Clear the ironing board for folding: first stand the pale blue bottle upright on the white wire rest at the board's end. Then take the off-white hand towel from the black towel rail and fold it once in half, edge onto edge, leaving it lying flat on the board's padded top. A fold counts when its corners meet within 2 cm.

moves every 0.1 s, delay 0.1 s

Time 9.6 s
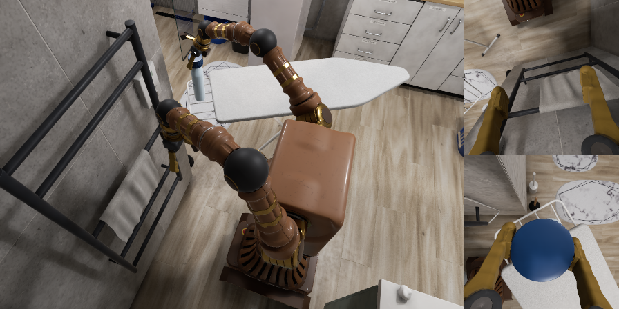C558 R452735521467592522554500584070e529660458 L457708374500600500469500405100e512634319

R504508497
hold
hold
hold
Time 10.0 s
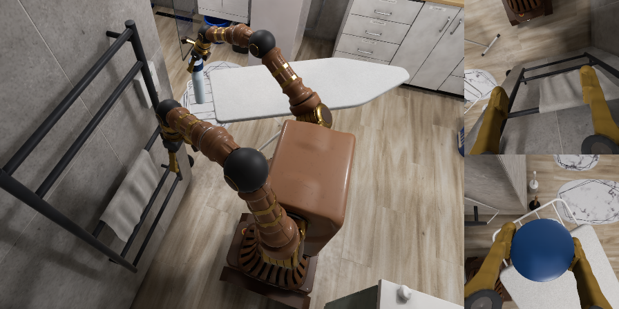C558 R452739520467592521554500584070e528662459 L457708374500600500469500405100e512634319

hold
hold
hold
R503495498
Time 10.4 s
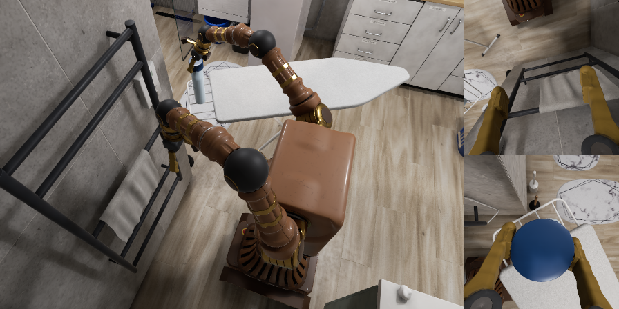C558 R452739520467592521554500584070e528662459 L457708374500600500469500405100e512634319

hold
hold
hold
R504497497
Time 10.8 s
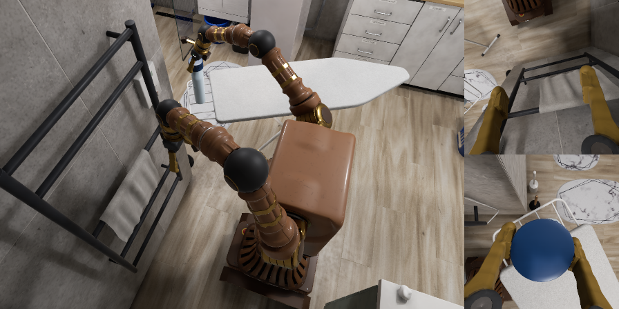C558 R452739520467592521554500584070e528662459 L457708374500600499469500405100e512634319

R503500498500500500530
R503500498
hold
hold
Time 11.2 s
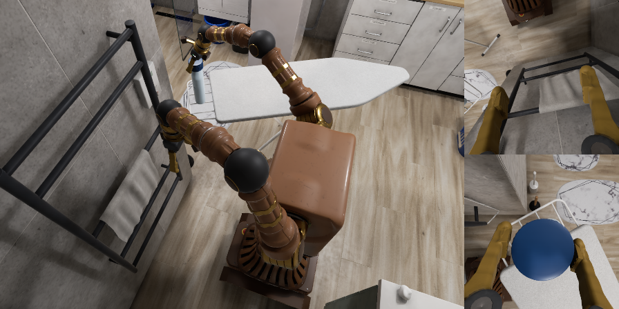C558 R452738520467592521554500584089e528662459 L457708373500600500469500405100e512634319

hold
hold
R504498497
R507487495
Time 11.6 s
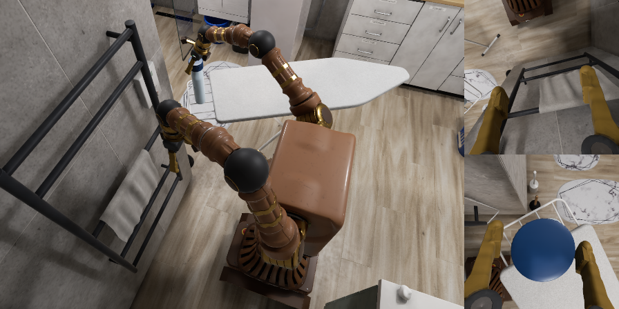C558 R452739520467592521554500584100e528663459 L457708374500600500469500405100e512634319

R511474493 L501500498
R516459487501498500500 L498502495503497500500
R518451479502496501500 L493505490507493500495
R516459464504491501500 L486508485511489500500
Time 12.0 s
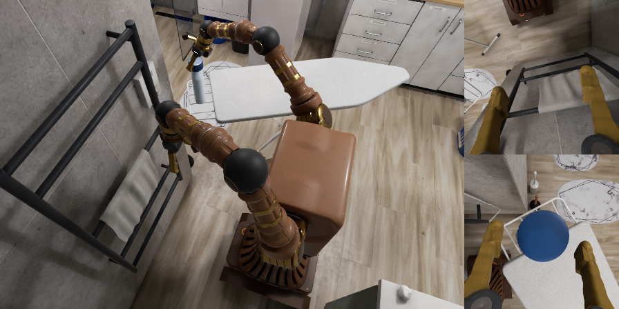C558 R454733519467592521554500584100e531658457 L456708373500600500469500405100e512634318

R512473451507485501500 L481511482514486500496
R508488442509481501500 L478513480515484500500
R505496439510479502500 L476514479516483500497
R505500437510478502500 L476514478517483500500
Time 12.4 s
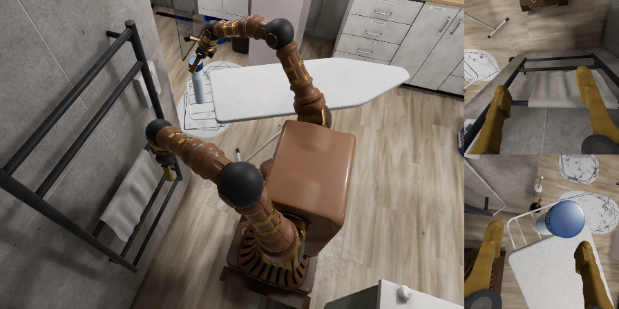C558 R458722503462589523539493592100e540645448 L449712367499599516485516402089e509634310

R505501437509478502500 L476513478517483500496
R504501437509477502500 L475513477517483500500
R503501438509477502500 L475513478517482500497
R501502439509477501500 L475514478517482500500
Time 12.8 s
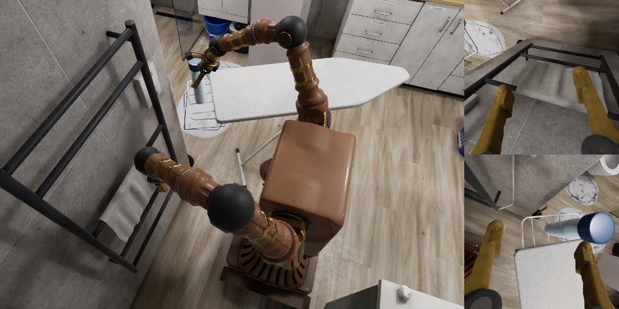C558 R459723482453586522515483597100e547637439 L441717360494594534504535406082e505635298

R498503440509478501495 L476514478516482500496
R494504441508477500500 L475514477516483500500
R491505443508477500493 L475513477516483500497
R488506445507477499500 L475513477517483500500
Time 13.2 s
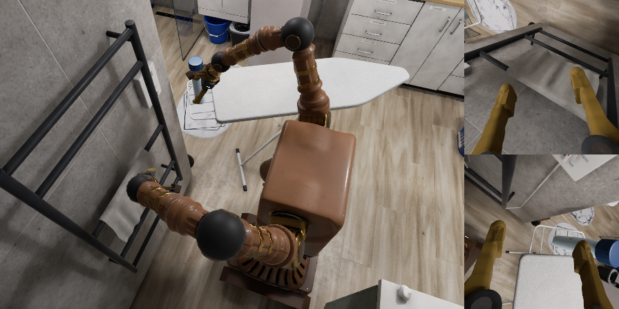C558 R458724463448583518490473596093e551634431 L432722353486586549522551417075e500639286

R485507447507477499495 L475513477517482500497
R481509448506476498500 L475513477517482500500
R479510449506476498494 L474513477516482500496
R477511451505476497500 L475513477516483500500
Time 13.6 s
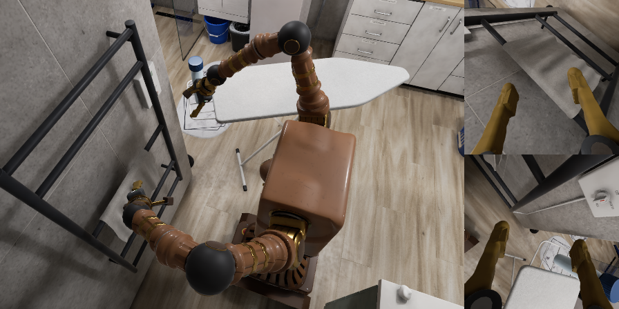C558 R453727445445583510465466587084e548634427 L423726346475575561537566435068e495646273

R476510451505476497495 L475513476516483500497
R476510451505476497500 L475512475517482500500
R476511451506477497495 L474512475517482500495
R476511452506477497500 L472514476517482501500
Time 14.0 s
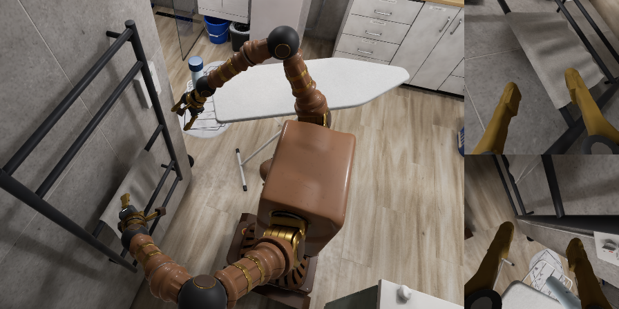C558 R445730431447584502444463574076e540637426 L416731339464564568547575454064e491656260

R476511451506476497495e457528499 L469518477515483500490
R476510451505476497500 L465524482512487500500
R476511452505476497493 L462530489508491500495
R471512454505477497500 L466529495
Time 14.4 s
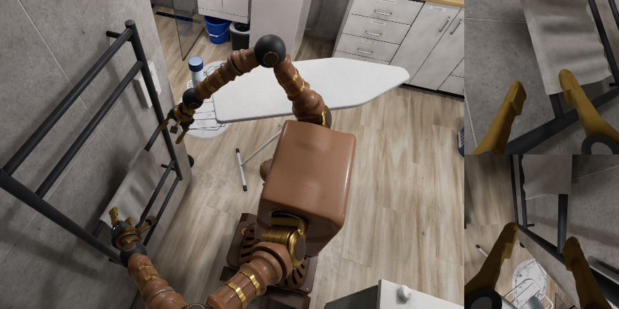C558 R436734413451587493423461551063e531642424 L403738332451551570554581479046e487672249

R465514457505479498493 L473524499
R458516468503485499500 L485514500
R453516481502491500496
R458514492
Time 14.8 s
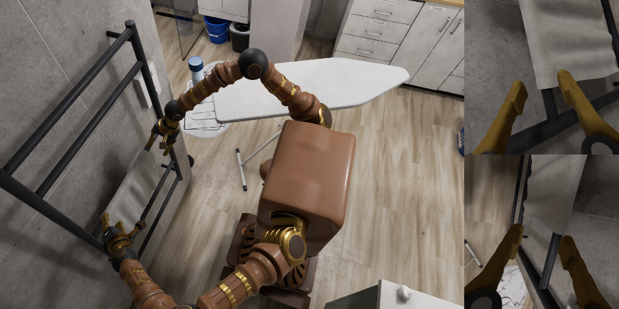C558 R423739400456589488413461531049e519652422 L394746332449549570555582482045e481683250

R467511498
R481506500
R493503500500500501500
hold
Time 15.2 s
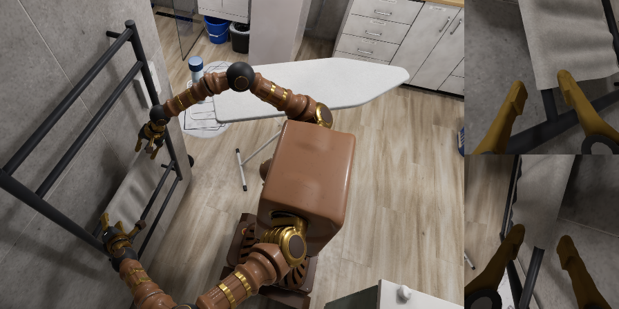C558 R412743399456589487412461529048e510664420 L394746332448549570554582482045e480684250

hold
R502499499
R502499499500500500500
hold
hold
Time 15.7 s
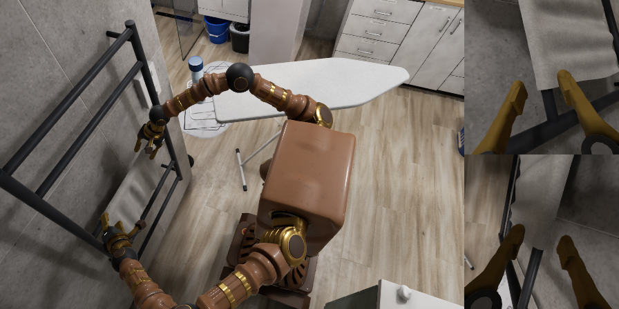C558 R412743399456589487413461529048e509664420 L394746332448549570554582482045e480684250

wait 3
R502499500 L503497498
hold
L503497497
hold
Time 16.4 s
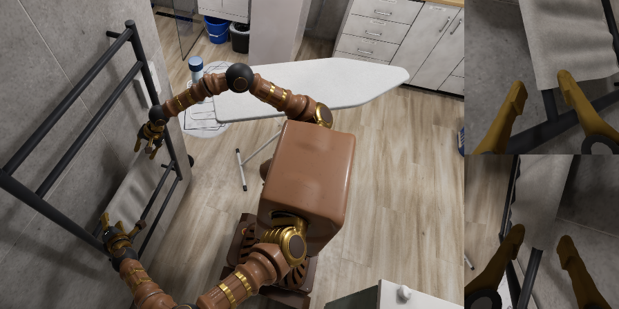C558 R412744399456589487412461529048e509665420 L394746332448549570554582482045e480684250

hold
hold
R501503503 L498503506
R498509506500500501496 L494509512499500500497
R495516508 L488514515
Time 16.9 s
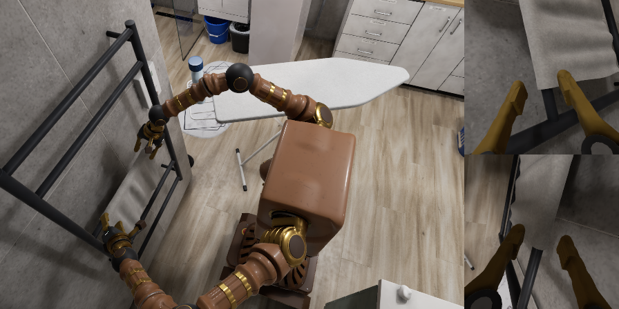C558 R412744400456589487412461529048e509665420 L394746332448549570554582482045e480684250

R494521507500500500494 L484515513
R494522504 L483514509
R495519502 L485512506
R498512501 L491507503
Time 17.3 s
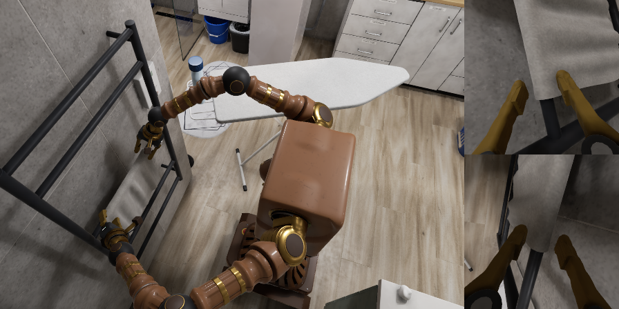C558 R409750402456589487412461529042e506670422 L389751337449550570555582481042e475688255

R501506500 L496503501
hold
R503499499500500501485 L502498499500499501484
R503499499
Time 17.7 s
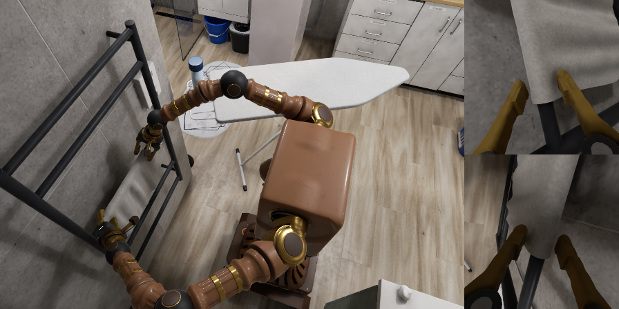C558 R408753403456589487412461529042e504673422 L386753338449550570555582482042e473690258

hold
hold
hold
hold
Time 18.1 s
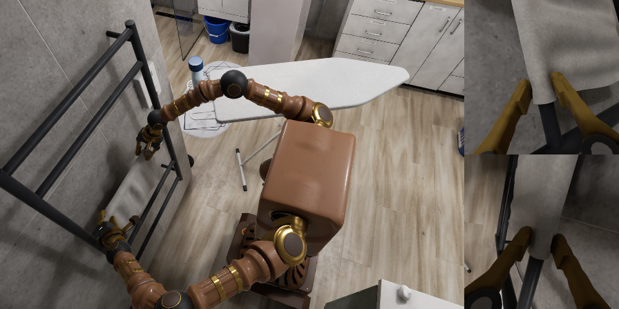C558 R407753403456589487413461529028e504673422 L386753338448549569554582482027e473690257

R504499499500500500494 L503499498500500499495
R505497498 L504498497
R505495498500500499492 L506497496500500499492
R506493497 L508495495
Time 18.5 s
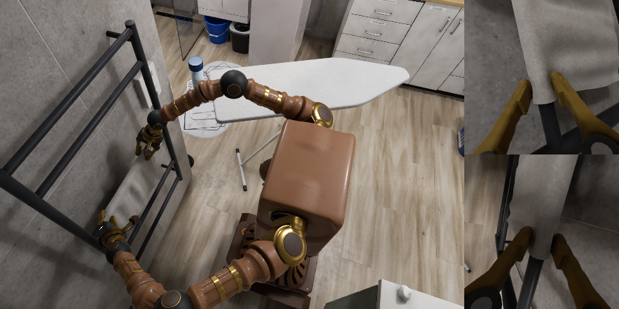C558 R407753403456589487413461529026e504673422 L386753338448550570555582482026e473690257

R507491497500500500490 L510494495500500500490
R508489497 L511493494
R508489497 L512493494
R507491498501500500490 L509494495500500500490
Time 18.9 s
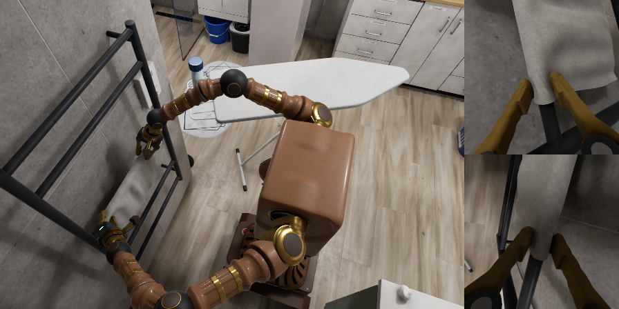C558 R408752402456589487412461529023e505671422 L387752337448550570555582482023e474689256

R503497499500500499492 L504498498499500500492
R503496499500500500494 L504497498499500500493
R505495498 L506497497
R504496499 L504497498500500500500
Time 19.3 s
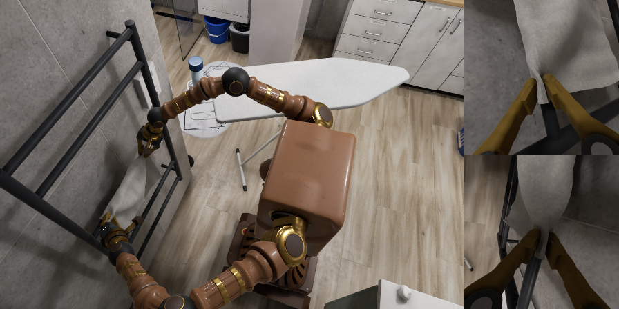C558 R409749402457589487412462529006e506670422 L390750336448550570554582482005e475687255

R504495499 L504497498
R505494499 L506496497
R507491498 L508493497500500499500
R511485498502500501500 L511485496499500496500
